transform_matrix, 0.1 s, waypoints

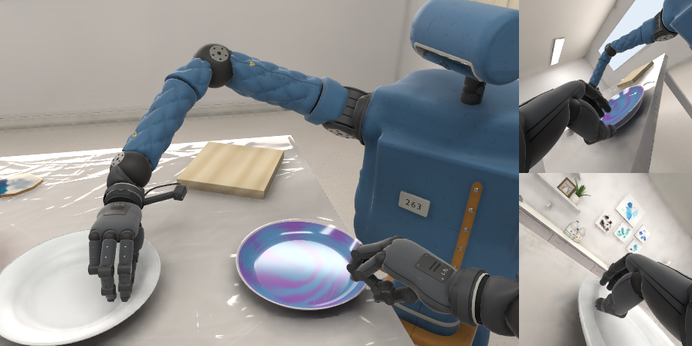R 706 -320 37, 49 37 -79, 62 49 61, 25, tips 16 26 123, 25 68 125, 6 68 125, -13 40 66. L 503 -16 54, -9 -58 -81, 11 80 -59, 25, tips 17 -26 123, 25 -67 124, 6 -67 125, -13 -41 66. Camera 982 119 499, -72 -50 -49, -57 82 0
right matrix: -0.615 0.619 0.489 0.706 0.789 0.489 0.373 -0.320 -0.009 0.615 -0.789 0.037; gripper: 0.025; thumb: 0.016 0.026 0.123; index: 0.025 0.068 0.125; middle: 0.006 0.068 0.125; ring: -0.013 0.040 0.066
left matrix: -0.990 0.113 -0.087 0.503 0.142 0.800 -0.582 -0.016 0.004 -0.589 -0.808 0.054; gripper: 0.025; thumb: 0.017 -0.026 0.123; index: 0.025 -0.067 0.124; middle: 0.006 -0.067 0.125; ring: -0.013 -0.041 0.066

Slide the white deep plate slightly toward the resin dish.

right matrix: -0.626 0.606 0.491 0.700 0.780 0.496 0.382 -0.307 -0.012 0.622 -0.783 0.037; gripper: 0.026; thumb: 0.017 0.026 0.124; index: 0.026 0.068 0.125; middle: 0.006 0.069 0.124
left matrix: -0.991 0.107 -0.076 0.502 0.131 0.798 -0.588 -0.016 -0.002 -0.593 -0.805 0.054; thumb: 0.017 -0.027 0.124; index: 0.026 -0.068 0.124; middle: 0.006 -0.068 0.124; ring: -0.013 -0.041 0.067
